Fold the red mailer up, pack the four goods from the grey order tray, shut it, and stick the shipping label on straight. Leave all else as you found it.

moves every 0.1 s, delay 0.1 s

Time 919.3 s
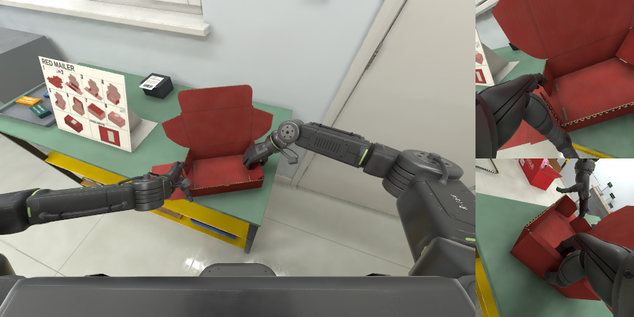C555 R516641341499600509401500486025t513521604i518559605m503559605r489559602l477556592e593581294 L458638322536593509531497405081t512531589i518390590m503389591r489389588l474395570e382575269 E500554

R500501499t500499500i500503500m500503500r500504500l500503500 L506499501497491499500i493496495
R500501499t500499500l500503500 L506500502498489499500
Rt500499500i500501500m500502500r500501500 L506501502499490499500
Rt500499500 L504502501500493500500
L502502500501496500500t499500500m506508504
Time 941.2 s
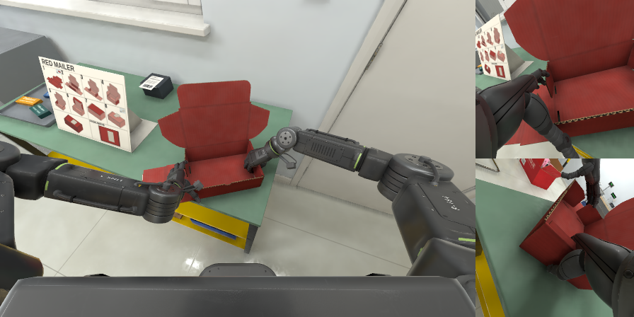C555 R517648341499600509401500485004t513535603i518550604m504552603r489553601l477554592e591583294 L462633319531593521548504412081t513531589i529385584m510392592r489389588l474395570e391563288 E500554

Li490488487m506513504
Rt506527485i499491497m500495498
R501503499t505523488i499493498m500496498r501496498 Li490489486
R500505499t505520491i500495499m500497499 Li491497495
R501506499t504518492i500496499 Li498503505
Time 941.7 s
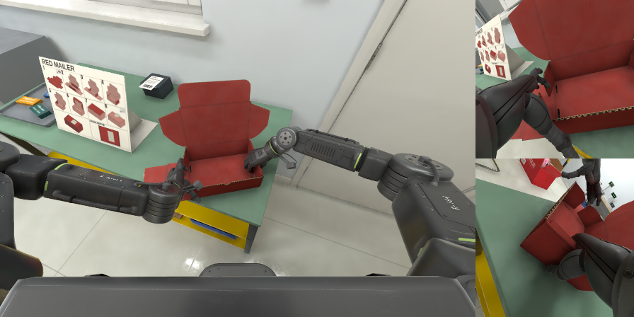C555 R517648341499600509401500486004t513535604i517551604m504552603r490553601l477553592e591583294 L462633319531593521548504412081t513531589i521373570m515404596r489389588l474395570e391563288 E500554

R501507499t504517492i500497499m499498499r500498499 Li501504508
R501509499t504516493i500498500 Li503504508
R501510499t504515494i500499500m500499500 Li501505508
Rt502517492i500495498m500500501r500501501
Rt502517493l500499500
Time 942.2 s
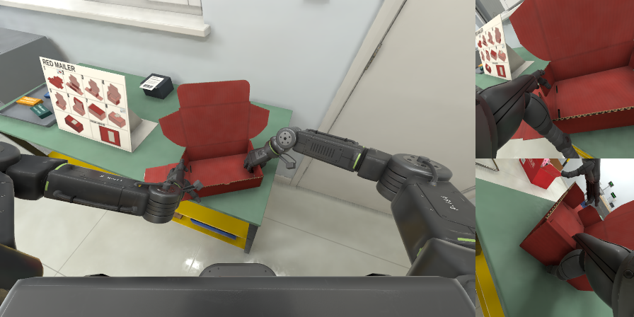C555 R517648342499600509401500486005t513533604i518550604m503552603r490553600l477553592e591583295 L462633319531593521548504413081t513531589i524377578m514406597r489389588l474395570e391564289 E500554

Ri500496499m500500501
R501510498t502516493
hold
hold
R501510498500500498500
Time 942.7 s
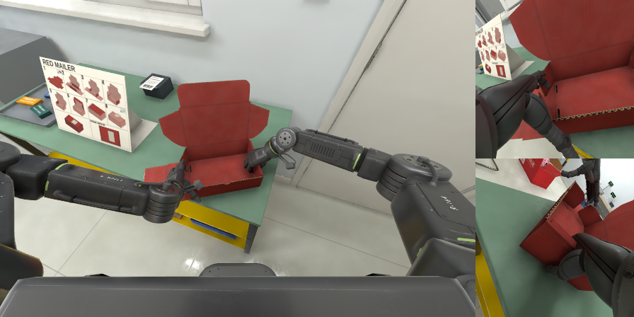C555 R517648342499600509401500486005t513534604i518550603m503553604r490554601l477553592e591584295 L462633319531593521548504413081t513531589i524379580m514406597r489389588l474395570e391564289 E500554

R501509498500500497500
R501509498500500496500
R501509498500500496500
R501509498500500495500
R501509499500500495500
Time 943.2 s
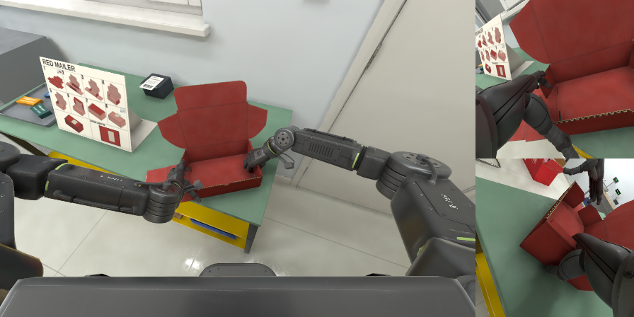C555 R517648342503599510401505486005t513534604i518550603m503553604r490554601l477553592e590583296 L462633319531593521548504412081t513531589i524379580m514406596r489389588l474395570e391563289 E500554

R500509499500500495500
R500508499501500496500
hold
R501508499500500498500
hold
